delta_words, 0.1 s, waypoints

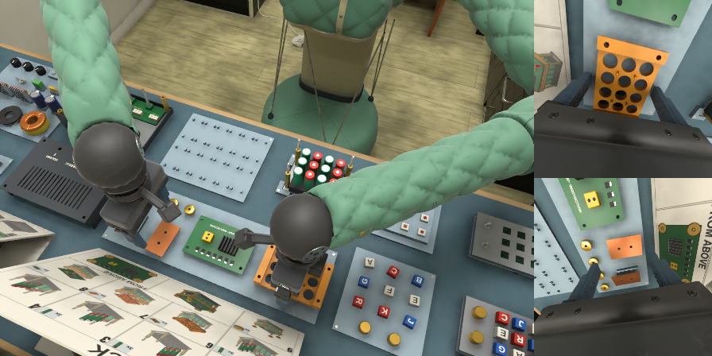R -216 627 288, 0 100 0, -37 0 -93, 78. L 39 679 205, -1 100 0, 39 1 92, 97. Base. Camera 698, -1 86 52, 100 1 0

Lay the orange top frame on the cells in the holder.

R left 1 up 1 L up 1 near 1 tipaway 1 ccw 1 close 40 B500500500
